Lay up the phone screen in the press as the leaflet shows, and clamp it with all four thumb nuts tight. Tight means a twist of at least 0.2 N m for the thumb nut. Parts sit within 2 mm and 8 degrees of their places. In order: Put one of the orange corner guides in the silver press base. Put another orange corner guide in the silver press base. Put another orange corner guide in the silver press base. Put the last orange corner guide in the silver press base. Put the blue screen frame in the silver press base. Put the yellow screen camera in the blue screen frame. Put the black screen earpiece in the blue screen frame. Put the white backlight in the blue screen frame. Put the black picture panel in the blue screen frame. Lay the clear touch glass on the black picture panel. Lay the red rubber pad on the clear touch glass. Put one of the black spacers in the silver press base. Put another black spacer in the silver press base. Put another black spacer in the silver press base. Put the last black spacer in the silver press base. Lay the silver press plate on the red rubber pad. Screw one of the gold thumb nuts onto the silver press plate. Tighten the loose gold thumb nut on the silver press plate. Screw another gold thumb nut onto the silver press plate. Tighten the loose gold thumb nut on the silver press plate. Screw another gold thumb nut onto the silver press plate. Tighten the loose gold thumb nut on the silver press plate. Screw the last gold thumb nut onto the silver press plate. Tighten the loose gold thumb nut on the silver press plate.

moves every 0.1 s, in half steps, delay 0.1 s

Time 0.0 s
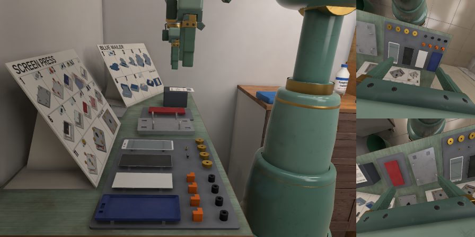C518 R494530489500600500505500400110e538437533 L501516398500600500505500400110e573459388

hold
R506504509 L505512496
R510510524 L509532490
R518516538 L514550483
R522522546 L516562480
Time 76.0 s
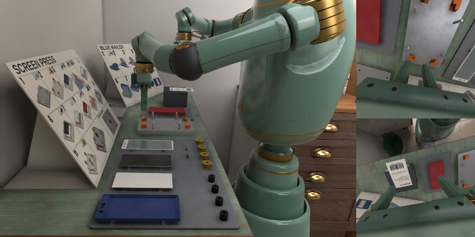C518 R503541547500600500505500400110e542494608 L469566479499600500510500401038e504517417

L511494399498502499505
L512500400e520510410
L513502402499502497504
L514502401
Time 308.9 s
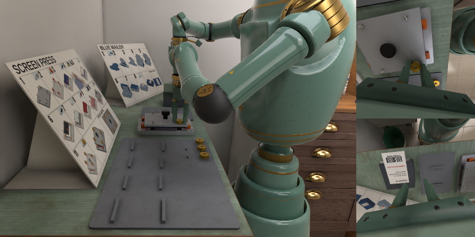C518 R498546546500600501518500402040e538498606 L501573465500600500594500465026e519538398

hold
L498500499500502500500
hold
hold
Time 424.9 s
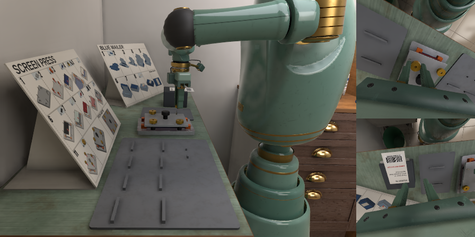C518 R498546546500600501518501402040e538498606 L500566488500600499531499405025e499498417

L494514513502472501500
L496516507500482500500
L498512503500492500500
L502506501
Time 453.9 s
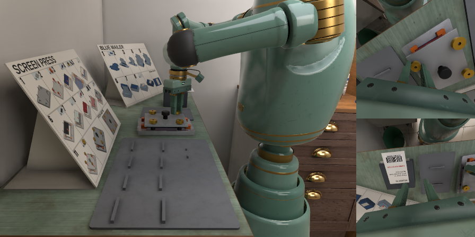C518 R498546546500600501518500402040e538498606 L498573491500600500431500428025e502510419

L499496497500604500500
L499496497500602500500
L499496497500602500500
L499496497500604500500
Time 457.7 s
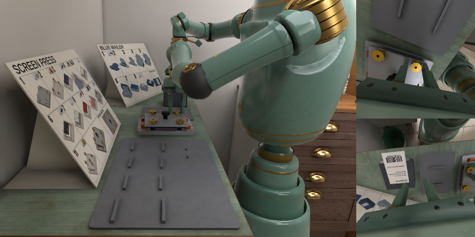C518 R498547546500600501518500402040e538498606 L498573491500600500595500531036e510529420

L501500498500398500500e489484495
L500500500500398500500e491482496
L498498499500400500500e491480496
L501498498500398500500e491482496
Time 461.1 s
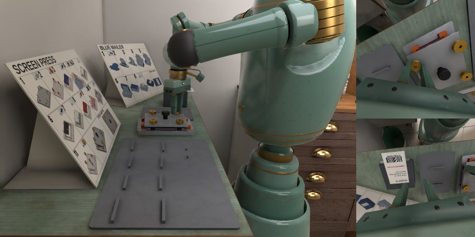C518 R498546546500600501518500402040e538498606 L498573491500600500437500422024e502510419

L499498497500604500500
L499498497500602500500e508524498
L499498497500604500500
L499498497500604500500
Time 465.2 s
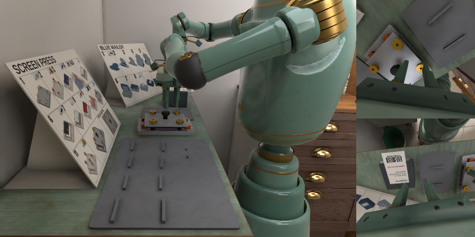C518 R498546546500600501518501402040e538498606 L491568490500600500573500568037e507523420

L448500494500466500500e498498511
L454504493499466502500
L461510493499474502500
L472516495502482501500
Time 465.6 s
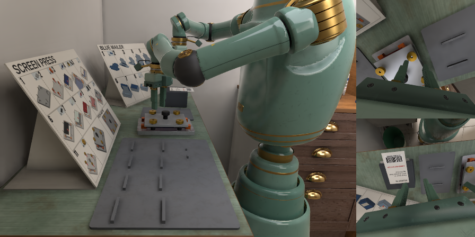C518 R498547546500600501518501402040e538498606 L480568489501600500553500585037e506522422

L482520498
L494518498
L500512500
L501506498
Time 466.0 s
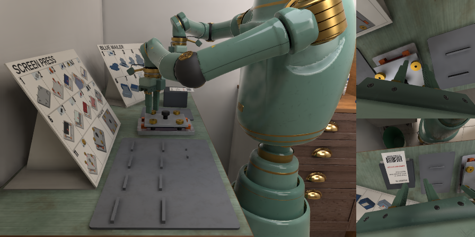C518 R498546546500600501518501402040e538498606 L476572488501600500546499589037e507523423

hold
hold
L502500501
hold
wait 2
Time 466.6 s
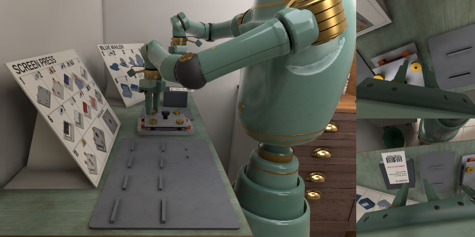C518 R498546546500600501518500402040e538498606 L476573488500600500546499589037e507524423

L501498498500504500500
L503498499500510500463
hold
hold
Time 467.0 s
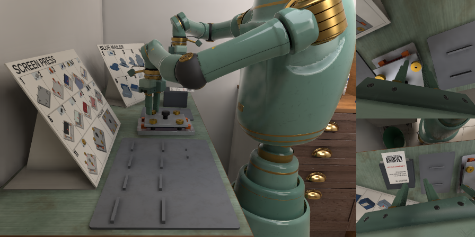C518 R498546546500600501518500402040e538498606 L476573488500600500550499587026e507524423

hold
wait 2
L500498500500508500500
L500498500500516500500
L500498500500520500500
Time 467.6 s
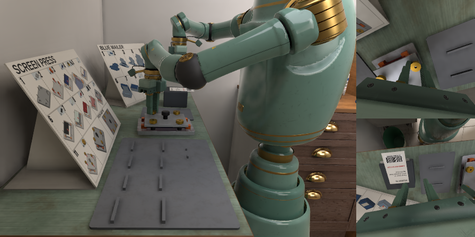C518 R498546546500600501518500402040e538498606 L476573488501600500553499585026e507524423

L502498501500518500500
L503498499500514500500
L503498499500510500500
L502496501500506500500
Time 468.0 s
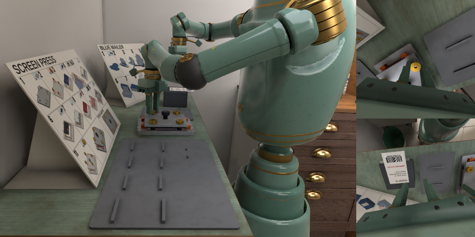C518 R498546546500600501518500402040e538498606 L476573488500600500563500578025e507524423

hold
hold
L502498501500508500500
L502498501500516500500
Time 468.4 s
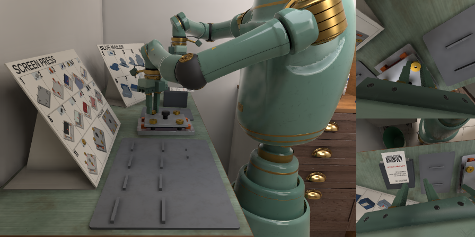C518 R498546546500600501518501402040e538498606 L476573488501600500565500576024e507524423

L502498501500520500500
L502498501500522500500
L503498499502518501500
L503496499502514501500
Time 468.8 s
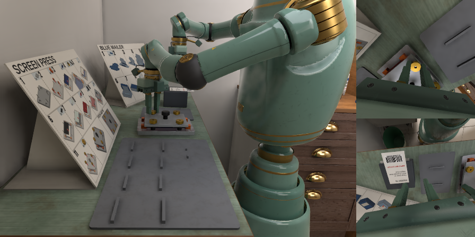C518 R498546546500600501518501402040e538498606 L476573488500600500575500567024e508524424

hold
hold
L503496499500504500514
L503496499500504500513
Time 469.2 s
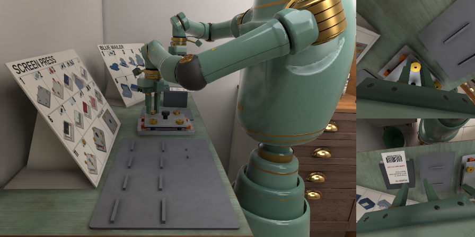C518 R498547546500600501518500402040e538498606 L476573488500600500577500564024e508525423

hold
hold
L498500499
hold
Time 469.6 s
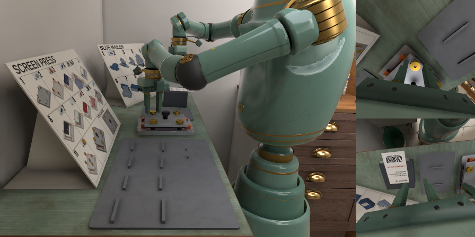C518 R498546546500600501518500402040e538498606 L476573488500600500578500563037e508524423

hold
L502492501
L502482501
L502474501
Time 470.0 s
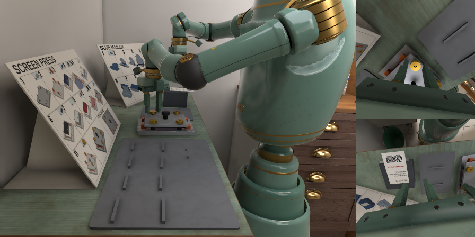C518 R498546546500600501518500402040e538498606 L476572488500600500578500563037e507524423

L504470498500498500500
L515472486500490500500
L525480471498480499500
L535490459498474499500
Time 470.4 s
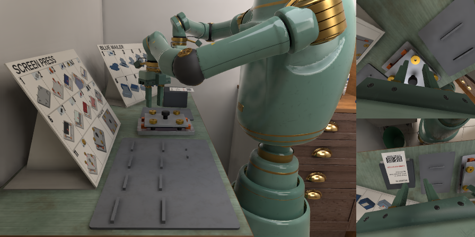C518 R498547546500600500518500402040e538498606 L478566487500600500575500567037e506521421

L543496454500470500500
L547500455501468498500
L551500457499468497500
L550500459498468499500
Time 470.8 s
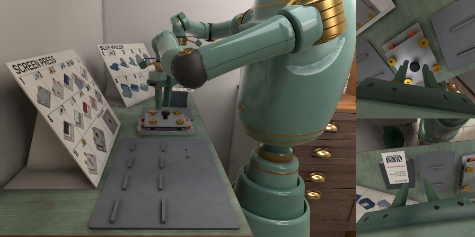C518 R498546546500600500518500402040e538498606 L487565477500600501558500581037e505520409

L550500459498468499500
L551500460499468497500e510496453
L548500460499470497500e510498456
L536510469498478499500
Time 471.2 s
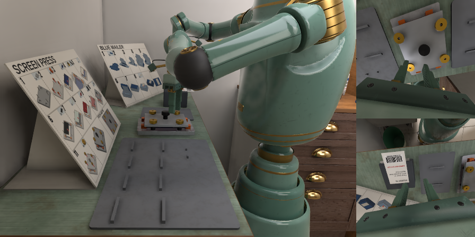C518 R498546546500600500518500402040e538498606 L498565468500600501537500593037e506519398

L520520482498488499500
L507522493
L504520498
L501518498
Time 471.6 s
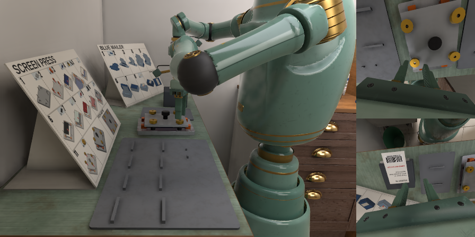C518 R498546546500600501518500402040e538498606 L502569465500600500530500596037e509521393

L501516498
L499512497
L498508499
L500506500
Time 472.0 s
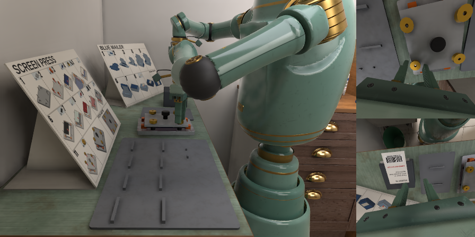C518 R498546546500600501518501402040e538498606 L501572464500600500530500595037e510523393

hold
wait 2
L501498498
L501500498502498501463
L501500498
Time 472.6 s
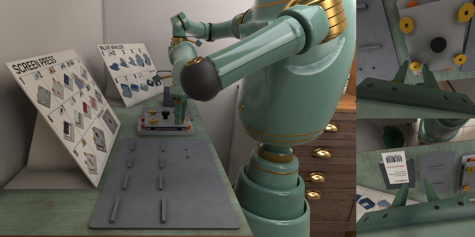C518 R498546546500600501518500402040e538498606 L501573464500600500530500595037e510524393

L501500498500500500500
hold
hold
hold
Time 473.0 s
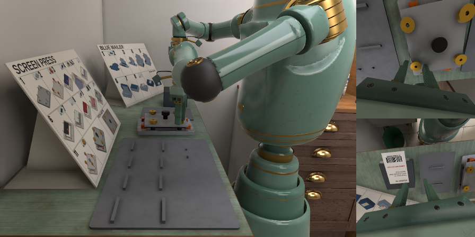C518 R498546546500600501518500402040e538498606 L501573464500600500529500596037e510524393

hold
hold
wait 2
L501500498500508500500
L501500498500516500500
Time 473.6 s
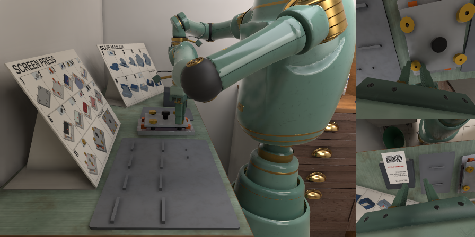C518 R498546546500600501518500402040e538498606 L501573464500600500530500595024e510524393

L501500498500522500500
L501500498500522500500
L499500497500518500500
L499500497500516500500
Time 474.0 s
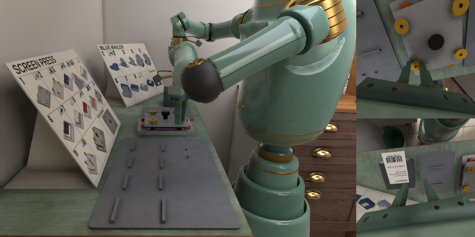C518 R498546546500600501518500402040e538498606 L501573464500600500542500591024e511525392

hold
hold
L501500498500504500514
L501500498500504500513
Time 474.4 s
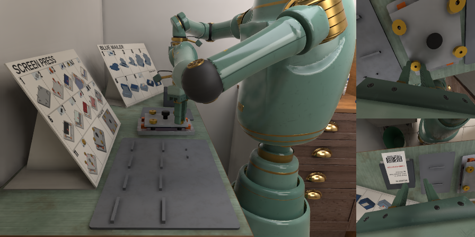C518 R498546546500600501518500402040e538498606 L501573464500600500546499589030e511525392

L501500498
hold
hold
hold
L502490501
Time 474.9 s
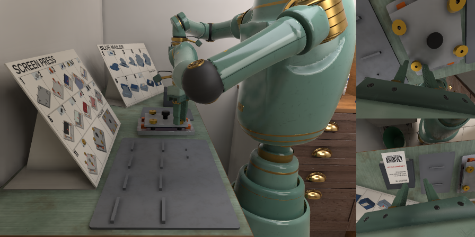C518 R498546546500600501518500402040e538498606 L501573464500600501547499588037e511525392

L501480503
L499470502
L501466498500500500504e490478500
L502462494e491474496
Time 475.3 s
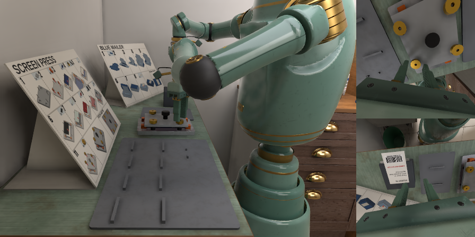C518 R498546546500600501518501402040e538498606 L501569464500600501547499588037e510522392

L505460486500500500506e491470489
L508458467e497468469
L511460447498500499510e506466451
L514460437e516466441
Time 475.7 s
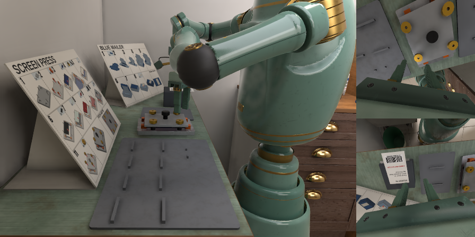C518 R498547546500600500518500402040e538498606 L502561460500600501547499588047e508516389

L519458433500500500509e521464437
L521460432e525464435
L520462434498500499510e528464437
L518462435e533466440
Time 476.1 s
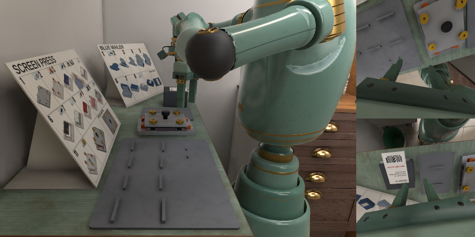C518 R498547546500600500518500402040e538498606 L506552446500600501547500588066e513508375

L514464437498500499504
L510472449
L507482464
L505490482
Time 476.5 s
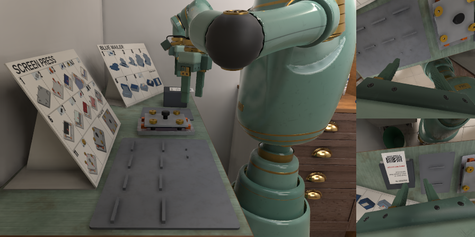C518 R498546546500600500518500402040e538498606 L509545433500600500547500588080e520502363

L502496494
hold
hold
hold
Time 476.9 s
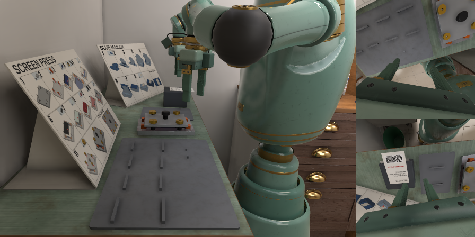C518 R498546546500600501518500402040e538498606 L509543431500600500547500588080e521501361

hold
hold
hold
hold
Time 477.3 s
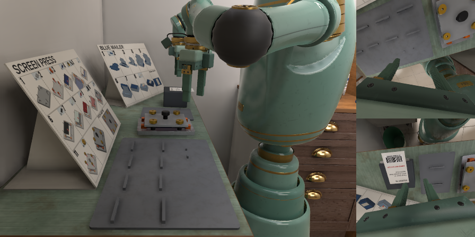C518 R498546546500600501518501402040e538498606 L509543431500600500547500588080e521501361

hold
hold
hold
hold
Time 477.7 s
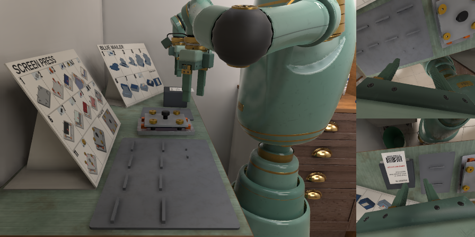C518 R498546546500600501518501402040e538498606 L509543431500600500547500588080e521501361

done
